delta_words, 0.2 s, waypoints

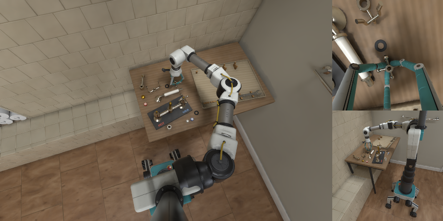R 63 1038 624, 1 100 1, 51 -1 86, 16, tips 0 -11 197, 15 6 199, -15 7 199. Base. Camera 1813, 0 93 36, 100 0 0

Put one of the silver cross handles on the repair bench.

R right 0 close 13t500499500i500499500m500499500 B500500500
